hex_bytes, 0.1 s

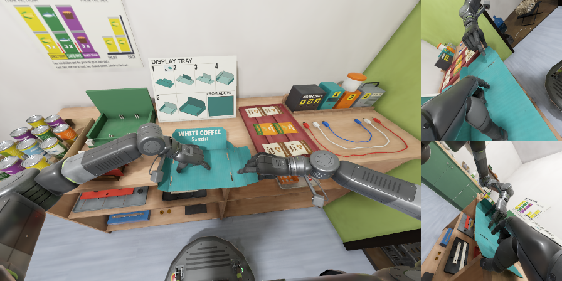R 139 466 251, -51 84 19, -85 -53 3, 41, tips 15 8 124, 15 84 126, 6 44 74, -10 40 66, -22 39 60. L -60 482 283, 0 99 11, -99 1 -11, 72, tips 15 14 122, 15 -103 124, 7 -43 74, -10 -40 66, -21 -39 60. Base. Head -5 44. Camera 495, 0 74 67, 100 0 0

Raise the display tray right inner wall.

7FC83F7DE8868187E4981800800800800800800800800800800800800800800800800800800800800800685800800800800800800800800800800800800800800800800800800800800
